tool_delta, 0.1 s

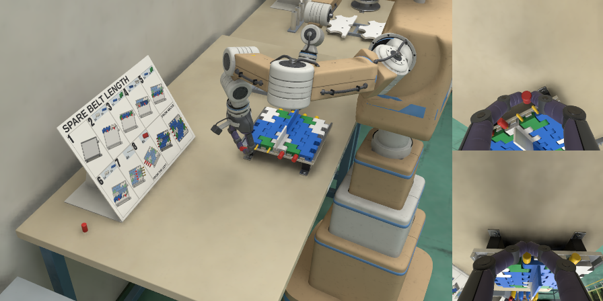R 230 908 1406, -21 86 -46, 91 0 -42, 0, tips 0 -8 146, 0 4 147. L 46 870 1137, 10 98 19, -61 -9 79, 7, tips 0 11 145, 0 -13 146. Base. Camera 1830, 0 61 79, 100 0 0

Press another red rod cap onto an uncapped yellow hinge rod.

R497500500500500500500t500506498i500491496 L498489504496486489493t500484492i500523489 B500500500
